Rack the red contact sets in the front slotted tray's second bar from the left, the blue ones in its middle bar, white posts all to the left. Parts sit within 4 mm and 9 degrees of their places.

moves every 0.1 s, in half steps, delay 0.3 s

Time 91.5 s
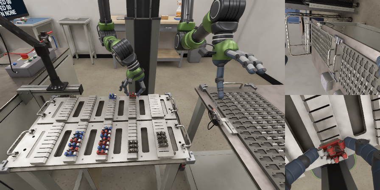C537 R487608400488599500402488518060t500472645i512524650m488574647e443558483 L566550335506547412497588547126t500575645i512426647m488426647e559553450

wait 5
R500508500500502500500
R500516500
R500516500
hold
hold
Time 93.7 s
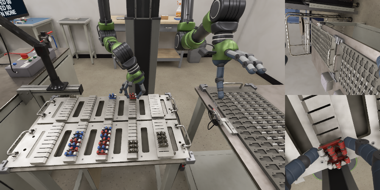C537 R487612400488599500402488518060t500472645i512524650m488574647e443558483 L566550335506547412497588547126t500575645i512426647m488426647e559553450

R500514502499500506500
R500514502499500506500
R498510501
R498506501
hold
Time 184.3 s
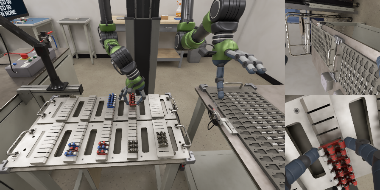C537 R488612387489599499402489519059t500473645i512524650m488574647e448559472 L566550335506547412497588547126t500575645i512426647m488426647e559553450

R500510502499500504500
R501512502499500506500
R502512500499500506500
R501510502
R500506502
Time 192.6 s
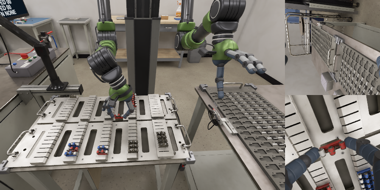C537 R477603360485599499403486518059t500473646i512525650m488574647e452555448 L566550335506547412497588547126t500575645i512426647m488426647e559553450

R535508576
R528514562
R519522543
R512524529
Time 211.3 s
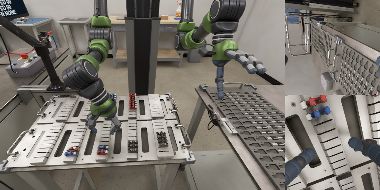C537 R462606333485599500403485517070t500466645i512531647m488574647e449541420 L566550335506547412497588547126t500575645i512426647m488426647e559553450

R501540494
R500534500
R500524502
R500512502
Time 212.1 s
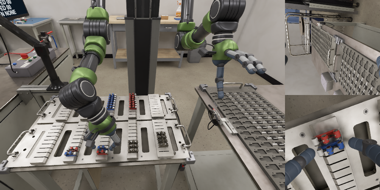C537 R463615325485599499403485517070t500466645i512531647m488574647e450535412 L566550335506547412497588547126t500575645i512426647m488426647e559553450

hold
Ri500497501
Ri500497501
Ri500497501
Ri500497501
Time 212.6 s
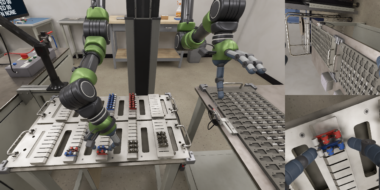C537 R463615325485599499403485517063t500471645i512529648m488574647e450535412 L566550335506547412497588547126t500575645i512426647m488426647e559553450

Ri500496501
Ri500496501
Ri500495500
Rt500501501i500494500
Rt500502501
hold
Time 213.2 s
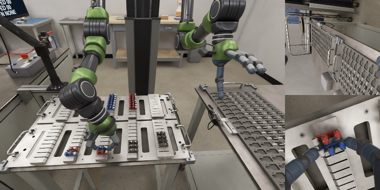C537 R463615325485599499403485517060t500472645i512525650m488574647e450535412 L566550335506547412497588547126t500575645i512426647m488426647e559553450

Rt500504499
Rt500504498
R500492502
R500480502
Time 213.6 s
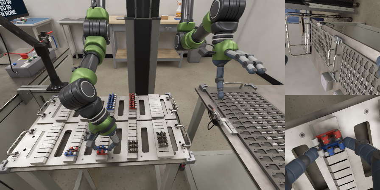C537 R463615325485599499403485517060t500472646i512524650m488574647e450535412 L566550335506547412497588547126t500575645i512426647m488426647e559553450

R500462502
R501448506
R499444514
R499448529
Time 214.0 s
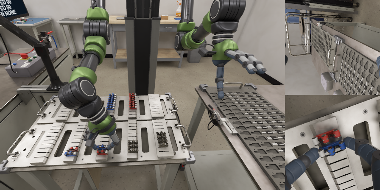C537 R463612325485599499403486517059t500473645i512524650m488574647e450536413 L566550335506547412497588547126t500575645i512426647m488426647e559553450

R497466557
R495480583500502498500
R492492611
R492496628
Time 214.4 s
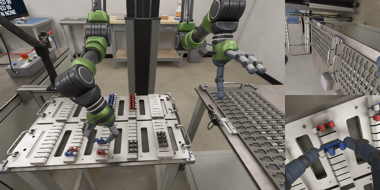C537 R463604329485599499403486517059t500473645i512524650m488574647e449541419 L566550335506547412497588547126t500575645i512426647m488426647e559553450

R493498636
R491500635
R491502625
R492504611
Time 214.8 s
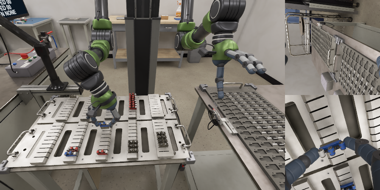C537 R462603349486599499403487518059t500473645i512524650m488574647e448552439 L566550335506547412497588547126t500575645i512426647m488426647e559553450

R495508591
R496514571502502500500
R496520551
R498524534
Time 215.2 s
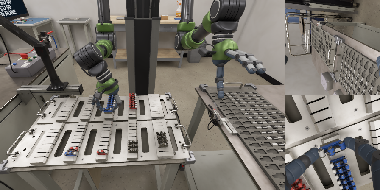C537 R460603369486599499403487518059t500473645i512524650m488574647e447557458 L566550335506547412497588547126t500575645i512426647m488426647e559553450

R500522518
R500516508
hold
hold
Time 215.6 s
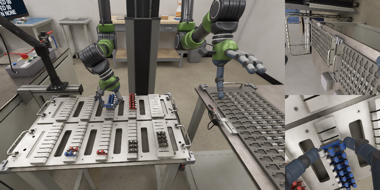C537 R460607376486599499403486519059t500473645i512524650m488574647e447558465 L566550335506547412497588547126t500575645i512426647m488426647e559553450

hold
hold
hold
hold
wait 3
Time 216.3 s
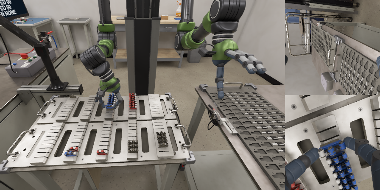C537 R460608376486599500403486519059t500473645i512524650m488574647e447558466 L566550335506547412497588547126t500575645i512426647m488426647e559553450

R500508500
R500518500498500501500
R500518500
hold
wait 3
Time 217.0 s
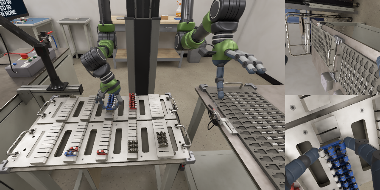C537 R460611375485599499403486519059t500473645i512524650m488574647e447558466 L566550335506547412497588547126t500575645i512426647m488426647e559553450

hold
hold
hold
R501500502
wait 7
R500502502
R500506502
hold
hold
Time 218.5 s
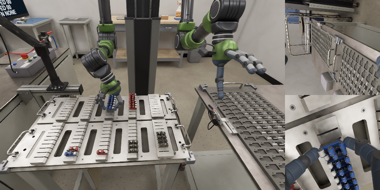C537 R460611376485599499403486519059t500473645i512524650m488574647e447558466 L566550335506547412497588547126t500575645i512426647m488426647e559553450

hold
R500504502
R500510502
R500514502
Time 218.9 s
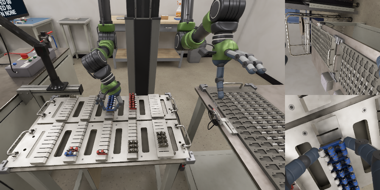C537 R460612376485599499403486519059t500473645i512524650m488574647e447558466 L566550335506547412497588547126t500575645i512426647m488426647e559553450

R498512501
R498510501500500502500
hold
R500504502
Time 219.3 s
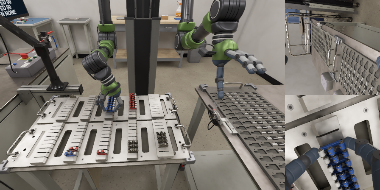C537 R460614376485599499403486519059t500473645i512524650m488574647e447558466 L566550335506547412497588547126t500575645i512426647m488426647e559553450

hold
hold
hold
Rt500492500i500506500
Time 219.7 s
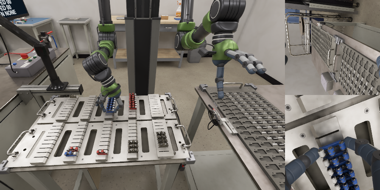C537 R460615376484599499403485519058t500474645i512524650m488574647e447558466 L566550335506547412497588547126t500575645i512426647m488426647e559553450

hold
Rt500492500i500506500
Ri500503499
Rt500499500i500503499
Ri500503499
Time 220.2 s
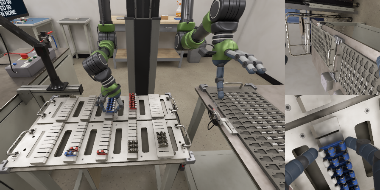C537 R460615376484599499403485519067t500467645i512528650m488574647e447558466 L566550335506547412497588547126t500575645i512426647m488426647e559553450

Rt500501501i500503499
Ri500503499
Rt500501500i500502499
Ri500500499
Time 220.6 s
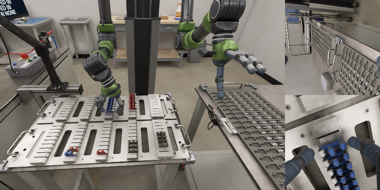C537 R460615376484599499403485519071t500465645i512532649m488574647e447558466 L566550335506547412497588547126t500575645i512426647m488426647e559553450

Ri500499499
hold
Ri500498499
R500496502
R500488502i500499499
R500478502
R500456502
R500436500
R499410496495492503500
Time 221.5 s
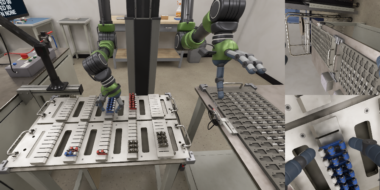C537 R460615376484599499403485519069t500466645i512531647m488574647e447558466 L566550335506547412497588547126t500575645i512426647m488426647e559553450

R496396491489480510500
R488396481481458520500
R482410471475438529500
R475434459470420538500
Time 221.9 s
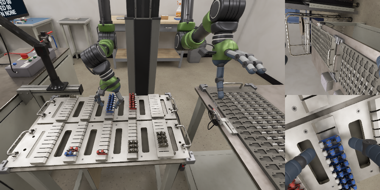C537 R460603375484599497403484517069t500466645i512531647m488574647e447558465 L566550335506547412497588547126t500575645i512426647m488426647e559553450

R471458450469408544500
R470478446473402545500
R468492443479402544500
R466498443484402543500
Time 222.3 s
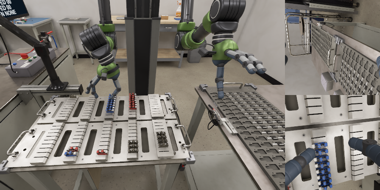C537 R456588369472592473407467484069t500466645i512531647m488574647e448558463 L566550335506547412497588547126t500575645i512426647m488426647e559553450

R467500441488404542500
R467498439492404541500
R467498439497406540500
R466498436503406540500
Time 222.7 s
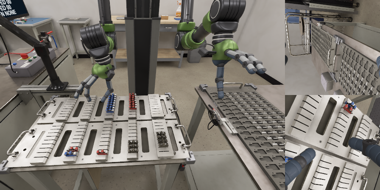C537 R450587358474579445442442444069t500466645i512531647m488574647e448558461 L566550335506547412497588547126t500575645i512426647m488426647e559553450

R468496437505406540500
R468496435511404540500
R470494435516404539500
R470494433522402538500
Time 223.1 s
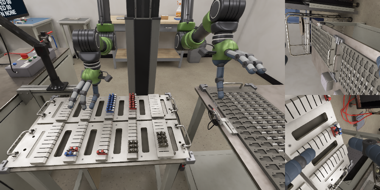C537 R445586347490574434495433426069t500466645i512531647m488574647e447556452 L566550335506547412497588547126t500575645i512426647m488426647e559553450

R473494432528400539500
R473496432536398539500
R477496433543400537500
R481496440548410532500
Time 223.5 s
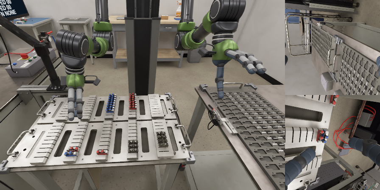C537 R440586335510581442552446434069t500466645i512531647m488574647e445551437 L566550335506547412497588547126t500575645i512426647m488426647e559553450

R485496449549422526500
R490496465549442518500
R493496478543462510500
R496496489529480507500
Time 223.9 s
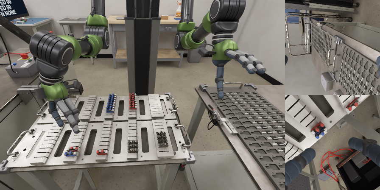C537 R436586324518595474590474466069t500466645i512531647m488574647e445538416 L566550335506547412497588547126t500575645i512426647m488426647e559553450

R499498498514492503500
hold
hold
hold
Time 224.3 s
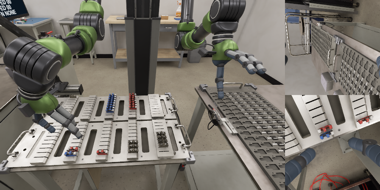C537 R434586320515599501597486483069t500466645i512531647m488574647e445526403 L566550335506547412497588547126t500575645i512426647m488426647e559553450

L500500502
R501508502e501506496 L500508502e501508496
R501522502e501522496 L500524502e501524496
R501542502e501538496 L500542502e501542496
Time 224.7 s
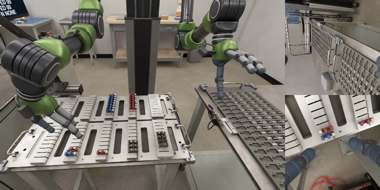C537 R434586320514599501598486483069t500466645i512531647m488574647e445526403 L566550335506547412497588547126t500575645i512426647m488426647e559553450

R500556502e499546496 L500556502e500552500
R500562502e499548496 L500562502e500554502
R500558502e499548496 L501560502e500552500
R499552504e501548496 L501554502e500552498
